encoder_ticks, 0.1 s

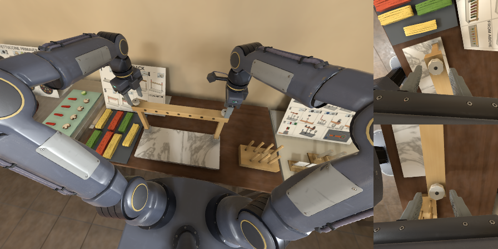R joints -34 22 -10 92 -15 75 119, 429 -95 297, 0 0 -100, 100 1 0, 52. L joints 4 11 4 92 -22 77 -108, 431 303 298, 0 1 -100, 93 -38 0, 52. Torso joints 530. Base. Camera 43 12 732, 55 9 -83, 16 -99 0
1665,2294,1938,3098,1875,2905,3404,52,2099,2173,2088,3098,1797,2924,818,52,530,0,0,2048

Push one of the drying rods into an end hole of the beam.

1666,2261,1944,3069,1871,2966,3352,52,2083,2151,2098,3078,1811,2964,841,32,530,0,0,2048
